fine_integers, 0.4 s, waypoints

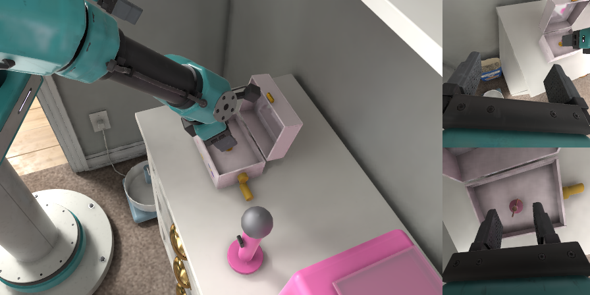R 656 -7 93, 45 18 -88, 36 -93 0, 47. L 453 210 243, 87 0 -50, 0 -100 0, 94. Camera 642 -483 694, 2 59 -81, 100 7 7
65578,-695,9310,-29054,-5469,-7438,4702,45290,21006,24322,-27204,-14,-15703,9400

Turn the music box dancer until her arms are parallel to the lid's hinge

66779,-53,6137,-29055,-5466,-7438,5202,45277,20985,24333,-27205,-7,-15708,9400
